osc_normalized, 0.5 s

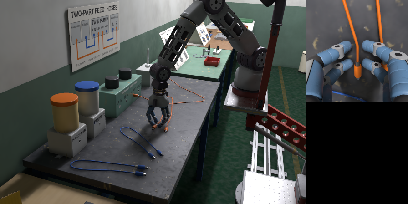R 652 397 15, -1 0 -100, -99 11 1, 16, tips 19 -16 146, 18 16 146, -18 16 146, -18 -16 146. Base. Camera 280 1584 654, 29 -87 -39, -94 -33 4

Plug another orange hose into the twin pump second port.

[0.000, 0.000, 0.000, 0.000, 0.000, 0.000, 0.96, 0.000, 0.042, 0.000, 0.000, -0.041, 0.000, 0.000, -0.052, 0.000, 0.000, 0.040, 0.000, 0.000, 0.000, 0.000]
